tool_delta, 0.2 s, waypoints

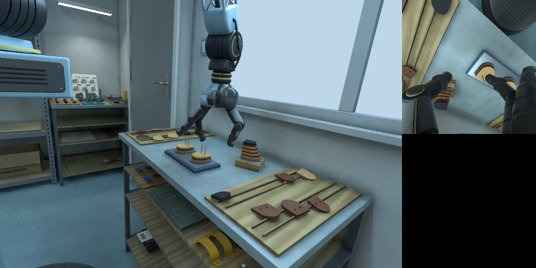R 63 182 661, 1 100 7, -92 -2 38, 75, tips 0 -50 175, 30 119 162, 0 48 178, -30 124 157. Base. Camera 307, 2 25 97, 100 -7 0

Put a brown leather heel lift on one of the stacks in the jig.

R520461498501501514501t500500500i500506494m500501500r500500501
